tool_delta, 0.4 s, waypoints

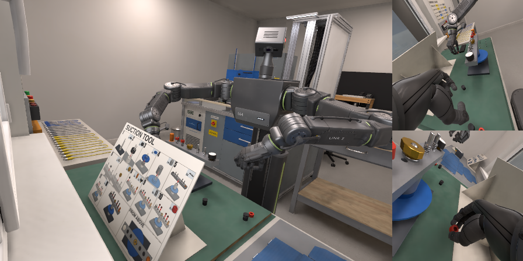R -131 367 776, 0 100 -3, 43 -2 -90, 12, tips 12 25 105, 20 48 105, 5 51 105, -8 34 52, -18 33 47. L 195 291 614, 5 96 26, 98 0 -22, 17, tips 14 -19 90, 14 -60 92, 5 -37 62, -8 -34 55, -18 -33 50. Base. Camera 1273, 2 27 96, 100 -8 0

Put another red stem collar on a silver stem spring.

R598537404503499521488t501505499i499498499m500498499r500500500l500500500 L500500500500500500499t499500500m500500500r500500500l500500500 B500500500
